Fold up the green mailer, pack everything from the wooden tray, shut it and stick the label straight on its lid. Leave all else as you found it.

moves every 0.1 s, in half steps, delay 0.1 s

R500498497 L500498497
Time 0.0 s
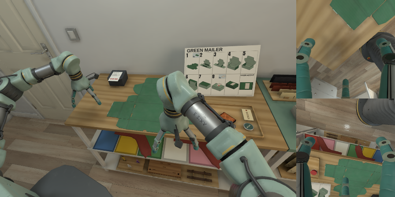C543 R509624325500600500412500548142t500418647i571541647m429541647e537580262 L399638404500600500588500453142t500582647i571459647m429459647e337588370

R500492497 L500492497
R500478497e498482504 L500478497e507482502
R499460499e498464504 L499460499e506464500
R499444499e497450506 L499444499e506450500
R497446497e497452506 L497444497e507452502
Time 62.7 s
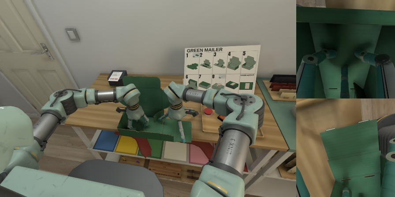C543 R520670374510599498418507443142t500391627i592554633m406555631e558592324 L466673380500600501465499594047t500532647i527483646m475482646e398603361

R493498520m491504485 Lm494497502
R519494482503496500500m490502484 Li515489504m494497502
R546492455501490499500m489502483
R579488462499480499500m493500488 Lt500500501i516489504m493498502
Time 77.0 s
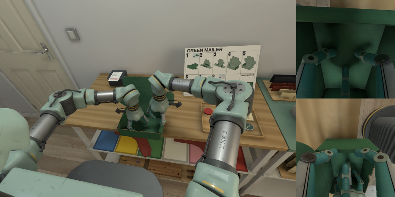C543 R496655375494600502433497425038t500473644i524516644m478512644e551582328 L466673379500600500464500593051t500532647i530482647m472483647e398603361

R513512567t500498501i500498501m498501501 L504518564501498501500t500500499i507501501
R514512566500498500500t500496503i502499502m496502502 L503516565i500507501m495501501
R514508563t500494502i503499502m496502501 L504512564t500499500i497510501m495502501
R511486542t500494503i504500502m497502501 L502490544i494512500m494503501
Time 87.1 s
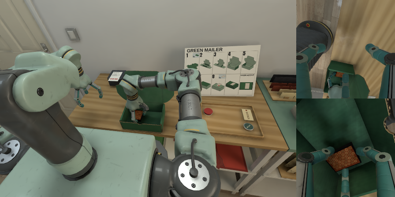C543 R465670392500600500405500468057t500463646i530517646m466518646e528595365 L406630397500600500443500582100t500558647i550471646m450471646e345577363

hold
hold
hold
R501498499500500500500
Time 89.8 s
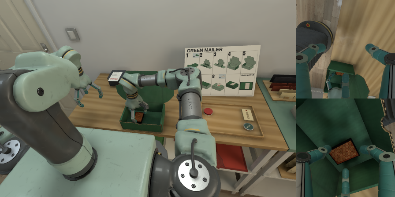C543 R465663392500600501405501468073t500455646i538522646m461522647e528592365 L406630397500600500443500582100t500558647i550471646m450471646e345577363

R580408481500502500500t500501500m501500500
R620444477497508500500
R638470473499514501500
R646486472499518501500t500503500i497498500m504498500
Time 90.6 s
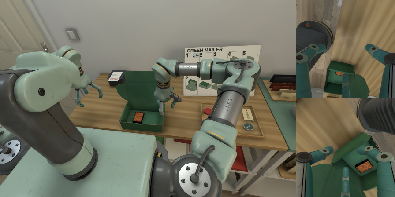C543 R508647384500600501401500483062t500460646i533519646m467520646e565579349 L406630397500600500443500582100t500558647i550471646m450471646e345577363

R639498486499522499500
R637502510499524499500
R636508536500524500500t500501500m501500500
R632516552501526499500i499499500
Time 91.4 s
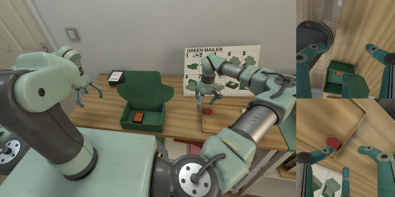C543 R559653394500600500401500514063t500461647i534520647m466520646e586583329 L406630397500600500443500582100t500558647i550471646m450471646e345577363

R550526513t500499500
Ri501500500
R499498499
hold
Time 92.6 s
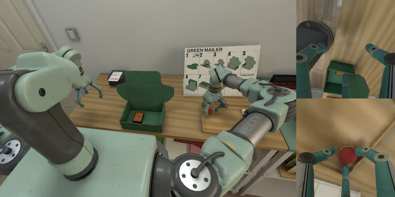C543 R568671396500600500402500519048t500467646i527516646m472516645e586593329 L406630397500600500443500582100t500558647i550471646m450471646e345577363

R500502497i506504501m495503501
Rt500505500i497498501m503498501
Rt500513499i490494500m510494500
Rt500513500i489494500m510494500
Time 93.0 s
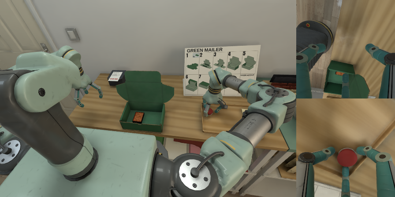C543 R569672396500600500402500519053t500466647i531517647m470517647e586594329 L406630397500600500443500582100t500558647i550471646m450471646e345577363

Rt500512500i491495500m508496500
Rt500502499i493497498m506497498
Rt500507496i486493494m514492494
Rt500513493i478488489m521488489
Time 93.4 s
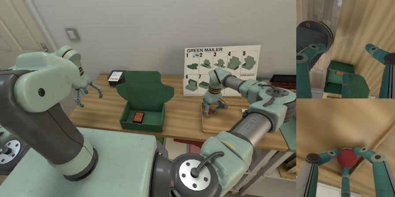C543 R569672395500600500402500519042t500474647i526514648m473515648e586594329 L406630397500600500443500582100t500558647i550471646m450471646e345577363

Rt500515493i477488489m523489489
Ri478490489
R497496497m522491490
hold
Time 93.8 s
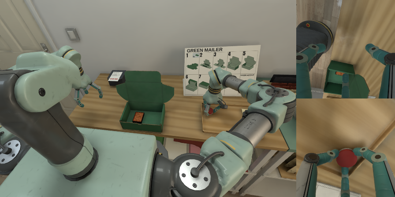C543 R568672396500600500402500519038t500476646i525513647m474513646e586594329 L406630397500600500443500582100t500558647i550471646m450471646e345577363

hold
hold
R499470499
R496438498e500462503
R483398494500492500500
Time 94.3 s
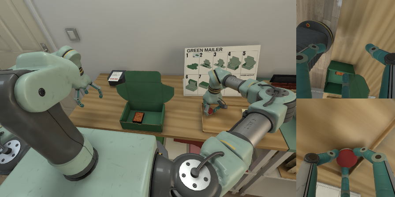C543 R568671395501600500402501519038t500476646i525513647m474513646e586594329 L406630397500600500443500582100t500558647i550471646m450471646e345577363

R468380486500482500500
R441404465500468500500i477491490m522492490
R417446445500458500500
R393478430499448501500
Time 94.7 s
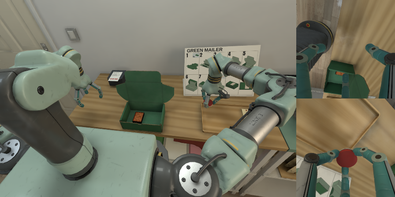C543 R563651393501600501400500508038t500476645i525513647m474513646e587582327 L406630397500600500443500582100t500558647i550471646m450471646e345577363

R377488428499444501500
R369496443499442501500
R370500468500444500500
R369500496500444500500
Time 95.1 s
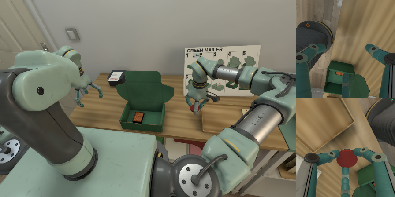C543 R541649381500600501404501473038t500476645i525514647m474514646e586580328 L406629397500600500443500582100t500558647i550471646m450471646e345577363

R366498514500446500500e420492584
R363498522499448501500e403490589
R362500521499452501500t500512495i477491490m523492490
R362508524499458501500
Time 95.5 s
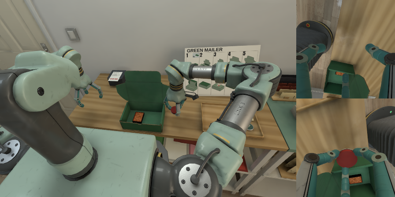C543 R515649383501600500419501441038t500476645i525514647m474514646e572578343 L406630397500600500443500582100t500558647i550471646m450471646e345577363

R367520524501468501500
R400548518
R437574509501494501500
R472590502
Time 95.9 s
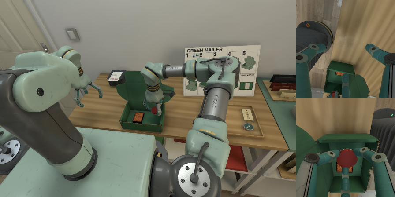C543 R491653388501600500434501425038t500476645i525514647m474514646e552580357 L406630397500600500443500582100t500558647i550471646m450471646e345577363

R492588497
R500570497i477492490m524493490
R502548496
R500524497
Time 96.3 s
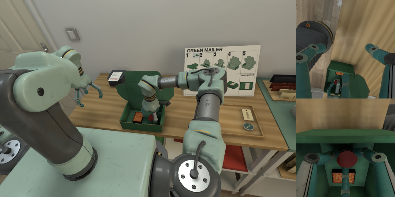C543 R487670388500600500434500425038t500476645i525514647m475514646e548592359 L406630397500600500443500582100t500558647i550471646m450471646e345577363

hold
hold
Rt500510496i475493490m523491490
hold
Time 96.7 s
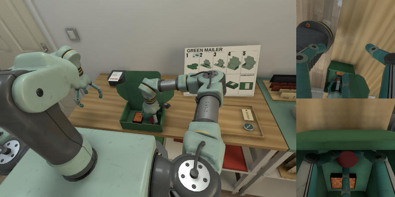C543 R487673388500600500434500425039t500477645i526514647m475515646e548594359 L406630397500600500443500582100t500558647i550471646m450471646e345577363

R501498499
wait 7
Rt500507498i483494494m517494494
Rt500502500i494499499m505498499
R499498499t500499500i501500500m499500500
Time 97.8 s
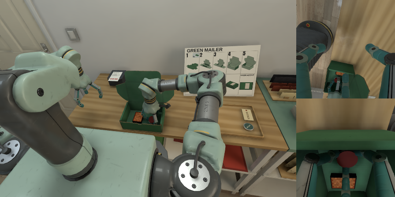C543 R487673388500600500434500425039t500476645i526514647m475515646e548594359 L406630397500600500443500582100t500558647i550471646m450471646e345577363

Rt500498500i502501500m498501500
Rt500497500i503502500m498502500
Rt500495500i503503500m497503500
Rt500491500i507505500m493505500
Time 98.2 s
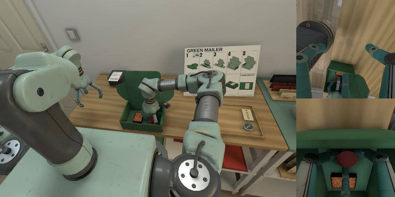C543 R487673388500600500434500425043t500474646i528514647m473516647e548594359 L406630397500600500443500582100t500558647i550471646m450471646e345577363

Rt500492500i507505500m493505500
Rt500494501i506505500m493504500
Ri504504500m495502500
hold
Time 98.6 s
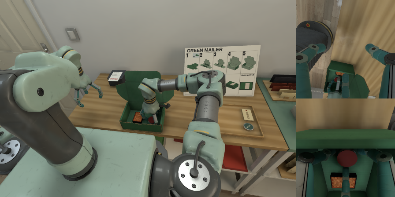C543 R486673388500600500434500425059t500465646i534519646m467520646e548594359 L406630397500600500443500582100t500558647i550471646m450471646e345577363

Rt500499500
R501490499i500501500m499500500
R500464500i499500500
R501432501i497498500m503498500
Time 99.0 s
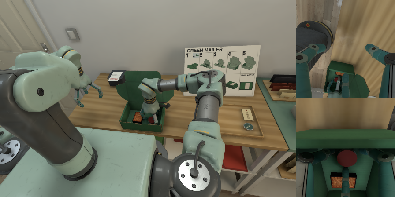C543 R487672388500600500434500425064t500463647i535522646m464521646e548594359 L406630397500600500443500582100t500558647i550471646m450471646e345577363

R507396499i497497500
R527382491m504498500
R573400482500504500500m502499500
R617436471500508500500
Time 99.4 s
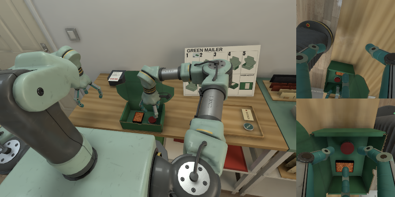C543 R489653388500600501434501425059t500463647i533519646m467519646e550583358 L406630397500600500443500582100t500558647i550471646m450471646e345577363

R646470467500516500500
R652486464500520500500
R653496466499520499500
R654496467499516499500t500499500i501500500m499500500
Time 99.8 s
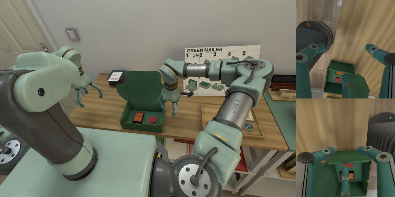C543 R516648382500600501427501432059t500463647i533519646m467519646e571577344 L406630397500600500443500582100t500558647i550471646m450471646e345577363

R660496470499512499500
R664496472500508500500
R661498472500508500500
R656502471500508500500t500499500i501501500m499501500
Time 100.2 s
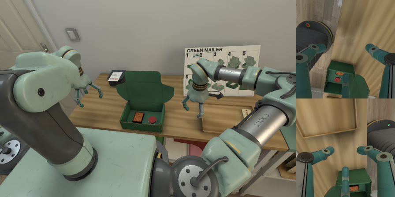C543 R546647376500600501422500437060t500462647i533519646m467519646e588577324 L406630397500600500443500582100t500558647i550471646m450471646e345577363

R651504473499508499500e539504421
R650508474499508499500e531506428
R647508477500508497500e524510440
R643510475500508497500t500499500e518510451
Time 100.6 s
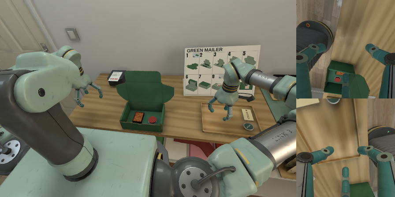C543 R575649371499600500419500442062t500461647i534520646m466519646e597579306 L406629397500600500443500582100t500558647i550471646m450471646e345577363

R634510477500508497500
R624514478500508500500
R610522481500508500500
R591530481501506499500
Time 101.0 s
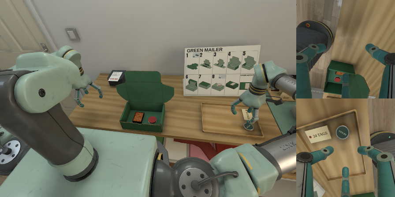C543 R601652367499600500416499446063t500460647i534520646m466519646e600581298 L406629397500600500443500582100t500558647i550471646m450471646e345577363

R554522488500504497500
R521508494
hold
hold
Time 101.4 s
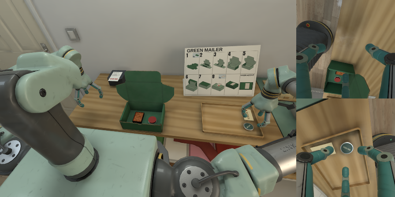C543 R611656365500600500414500448063t500460647i534520646m466519646e601584296 L406629397500600500443500582100t500558647i550471646m450471646e345577363

hold
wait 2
L497496497
R496496498
hold
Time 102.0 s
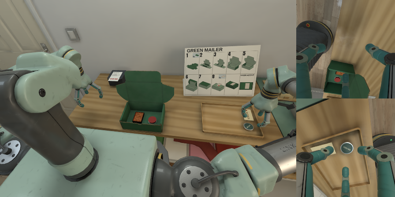C543 R611656365500600500414500448063t500460647i534520646m466519646e601584296 L406629397500600500443500582100t500558647i550471646m450471646e345577363

L497498497
hold
Rt500501500i499500500m501500500
R499514496500502500500t500503499i497498499m503498499
R497538494500504500500t500507498i492495498m508496498
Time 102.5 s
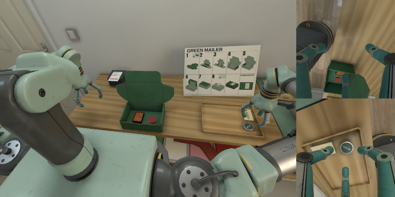C543 R610656365500600500414500448063t500460647i534520646m466519646e601583296 L406629397500600500443500582100t500558647i550471646m450471646e344577362

R496556496500506500500t500502500i497498500m503499500
R496556498t500506499i493496499m507496499
R497548500501504499500t500498501i503502501m497501501
R499540499i503502501
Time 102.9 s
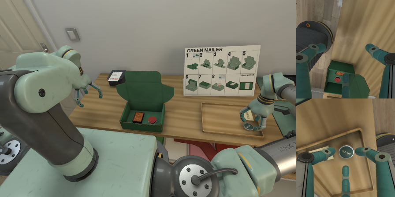C543 R610665365500600500413500451051t500465646i529516646m471517646e601587297 L406629397500600500443500582100t500558647i550471646m450471646e344577362

R499526499
hold
hold
Ri499500500
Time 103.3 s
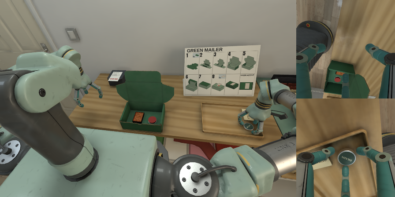C543 R610671365501600500412501452056t500464646i531518647m469518646e601590298 L406629397500600500443500582100t500558647i550471646m450471646e344577362

Rt500509500i492495500m508496500
Rt500511500i490494500m510495500
R499498499t500512500i490494500m510495500
Rt500512500i489494500m507496500
Rt500501500i497499499m502499500
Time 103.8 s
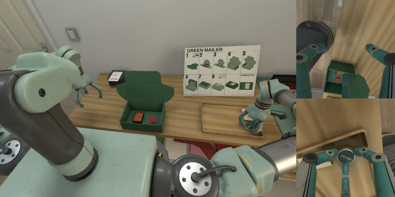C543 R610671365501600500412501452040t500473647i525514647m475514647e601590298 L406629397500600500443500582100t500558647i550471646m450471646e344577362

Rt500505497i491495495m509495496
Rt500504497i492495495m508495496
hold
Ri493497497m507496497
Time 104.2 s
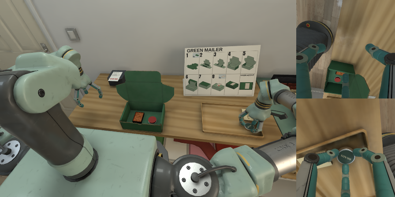C543 R610671365501600500412501452038t500474646i524513646m476514646e601590298 L406629397500600500443500582100t500558647i550471646m450471646e345577362

Ri493497498m507497498
hold
hold
Rt500503499i493497498m506497498
Rt500503499i493496498m506497498
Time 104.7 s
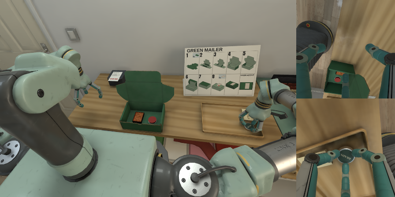C543 R610670365501600500412501452031t500477645i521512645m479512645e601589298 L406629397500600500443500582100t500558647i550471646m450471646e345577362

Rt500504499i492496497m507496498
Ri491495497m508496497
R499504499t500501500i493497498m506497498
Rt500494501i500501500m499501500
Rt500487502i508505501m492505501
R499508499t500485502i510507501m490506501
R499512499t500488501i511508501m488507501
R499510499t500495500i508505501m494503501
